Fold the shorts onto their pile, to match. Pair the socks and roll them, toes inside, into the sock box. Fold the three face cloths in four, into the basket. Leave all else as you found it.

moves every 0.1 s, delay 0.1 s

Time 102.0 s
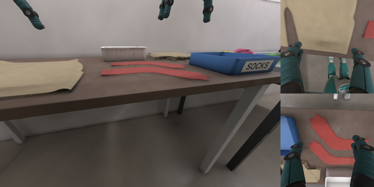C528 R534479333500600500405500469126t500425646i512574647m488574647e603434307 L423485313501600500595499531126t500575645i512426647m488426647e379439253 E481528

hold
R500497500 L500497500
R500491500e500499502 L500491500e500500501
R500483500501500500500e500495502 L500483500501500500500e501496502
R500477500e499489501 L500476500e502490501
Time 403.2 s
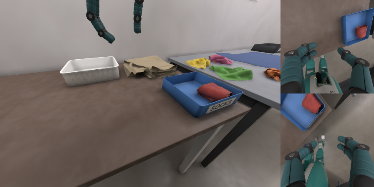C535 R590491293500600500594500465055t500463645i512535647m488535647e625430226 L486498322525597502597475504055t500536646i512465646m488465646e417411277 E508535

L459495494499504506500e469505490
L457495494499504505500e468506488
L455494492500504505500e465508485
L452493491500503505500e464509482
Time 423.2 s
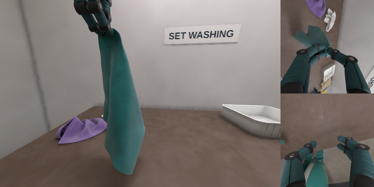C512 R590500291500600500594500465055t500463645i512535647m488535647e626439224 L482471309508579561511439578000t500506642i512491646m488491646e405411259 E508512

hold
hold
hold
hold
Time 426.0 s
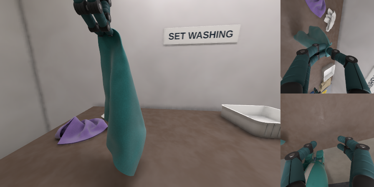C512 R590500291500600500594500465055t500463645i512535647m488535647e626439224 L482471309508579561510439578000t500506642i512491646m488491646e405411259 E508512

hold
hold
hold
hold
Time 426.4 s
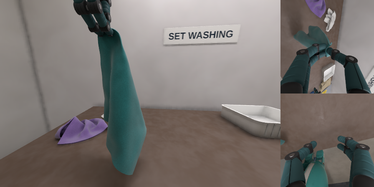C512 R590500291500600500594500465055t500463645i512535647m488535647e626439224 L482471309508579561510439578000t500506642i512491646m488491646e405411259 E508512

hold
hold
hold
hold
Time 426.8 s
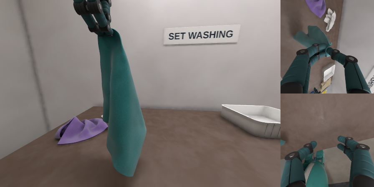C512 R590500291500600500594500465055t500463645i512535647m488535647e626439224 L482471309508579561511439578000t500506642i512491646m488491646e405411259 E508512

hold
hold
R498502502499506504500t500499500i500501500m500502500
R495504503498513509500i500502500
R491506506497516511500
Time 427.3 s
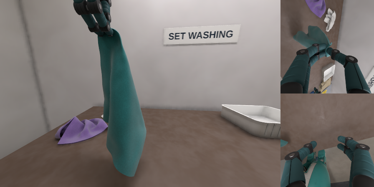C512 R589501291493600499590505457056t500463645i512536647m488536647e626440225 L482471309508579561510439578000t500506642i512491646m488491646e405411259 E508512

R486508509498516510500t500499500
R481511511498515510500e497503509
R479513512498515510500t500498500i500501500m500501500e496502510
R477514513498515511500t500499500
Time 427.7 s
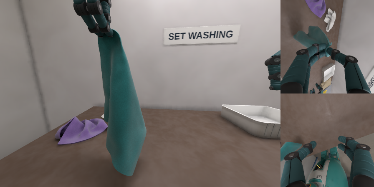C512 R581505296478598499576516437058t500462645i512537647m488537647e625442228 L482471309508579561510438578000t500506642i512491646m488491646e405411258 E508512

R475517514497515511500t500499500i500502500m500502500
R475515514497516511500t500499500
R475514514498516510500
R476513512498515510500t500499500
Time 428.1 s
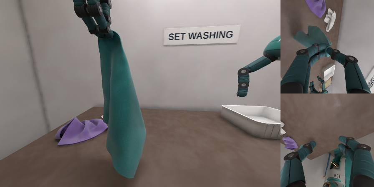C512 R570512302463593502556524421060t500461645i512538647m488538647e623446234 L482472309508579561511439578000t500506642i512491646m488491646e405411259 E508512

R478513511498515511500
R480512511496513511500
R480512511494510510500t500499500i500501500m500501500
R479511512493509510500
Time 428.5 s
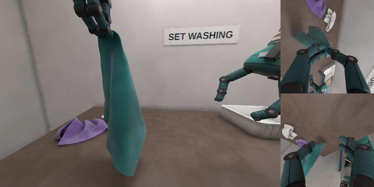C512 R560518307450586505536526410061t500460645i512539647m488538647e622450239 L482472309508579561511439578000t500506642i512491646m488491646e405411259 E508512

R479512512494509510500t500499500
R478512512494510510500e493510515
R478512511493510510500
R478512511493509510500
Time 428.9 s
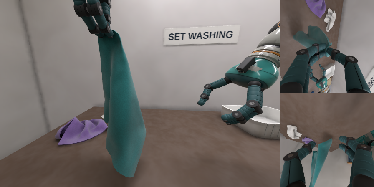C512 R551522312438579504519520404062t500460645i512539647m488539647e619455246 L482472309508579561511439578000t500506642i512491646m488491646e405411259 E508512

R479511511493509510500t500499500i500501500m500501500
R481511510493509510500
R483510509494509510500i500502500m500502500
R485508508494510510500t500499500i500501500
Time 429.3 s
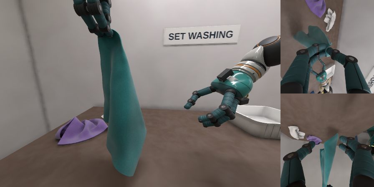C512 R542527317428569506504512401064t500459645i512540647m488540647e617462250 L482471309508579561510439578000t500506642i512491646m488491646e405411259 E508512

R488507506493510510500
R492506504493509510500
R495504503494508509500
R498502501496506506500
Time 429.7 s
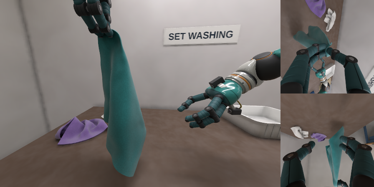C512 R538529319420559510489501401065t500458645i512540647m488541647e617469251 L482472309508579561511439578000t500506642i512491646m488491646e405411259 E508512

hold
hold
hold
L499500500500506500500
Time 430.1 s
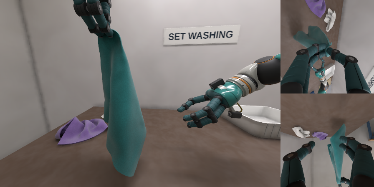C512 R538529319419557511487500401065t500458645i512540647m488541647e617469250 L482471309508579561510439578000t500506642i512491646m488491646e405411259 E508512

L498500500500512499500
L498500500500514499500
L498500500500514500500
L499500500500514500500
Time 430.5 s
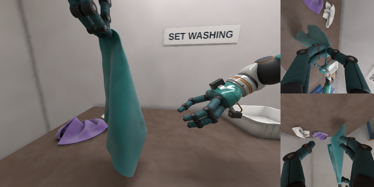C512 R538529319419557511487500401065t500458645i512540647m488541647e617469250 L481472309519579558525438575000t500506642i512491646m488491646e398415258 E508512

L499500500500514500500
L498500500500514500500
L498500501500514499500
L499500501500514499500
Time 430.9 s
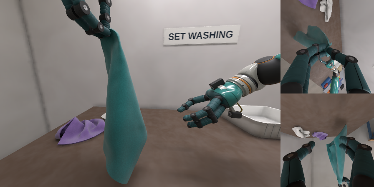C512 R538529319419557511487500401065t500458645i512540647m488541647e617469250 L481472309531579553540438568000t500506642i512491645m488491646e391420257 E508512

L499500501500514500500
L498500500500514500500
L498499500500514500500e490508496
L498500501500514500500
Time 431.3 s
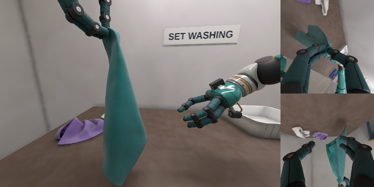C512 R538529319419557511487500401065t500458645i512540647m488541647e617469250 L480472309542579545553438558000t500506642i512491645m488491645e386425255 E508512

L499500501500514500500
L499500501500514500500
L499500501500514500500
L499500501500514499500
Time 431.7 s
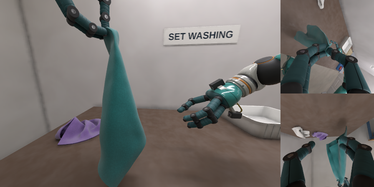C512 R538529319419557511487500401065t500458645i512540647m488541647e617469250 L480472309550579536564438545000t500506642i512491645m488491645e383428255 E508512

L498500501500514499500
L498500501500515500500
L499500501500515500500
L500500500500514500500
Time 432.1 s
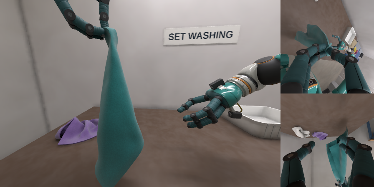C512 R538529319419557511487500401065t500458645i512540647m488541647e617469250 L479472309557578524572438531000t500506642i512491645m488491645e382432257 E508512

L499500500500514500500
L499500501500514500500e503503506
L499500502500514500500
L499500501500514500500
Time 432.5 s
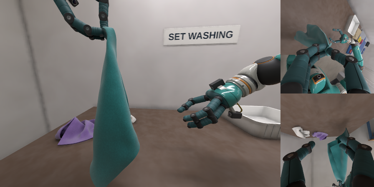C512 R538529319419557511487500401065t500458645i512540647m488541647e617470250 L479472309561579512577438515000t500506642i512491645m488491645e383434259 E508512

R500501500 L499501501500514500500
L499500501500514500500
L499500501500513500500i500515493
L499500501500508500500
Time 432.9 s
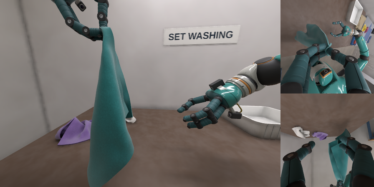C512 R538530319419557511487500401065t500458645i512540647m488541647e617470250 L479472309562579499579438499000t500506642i512491645m488491645e385436263 E508512

L500500500500503500500
hold
hold
hold
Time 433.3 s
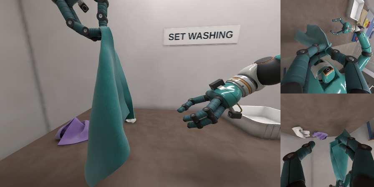C512 R538530319419557511487500401065t500458645i512540647m488541647e617470250 L479472309562579497578438496000t500506642i512491645m488491645e385436264 E508512

hold
hold
hold
hold
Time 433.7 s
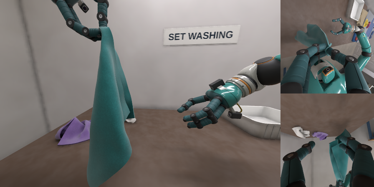C512 R538530319419557511487500401065t500458645i512540647m488541647e617470250 L479472309562579497578438496000t500506642i512491645m488491645e385436264 E508512

hold
hold
hold
hold
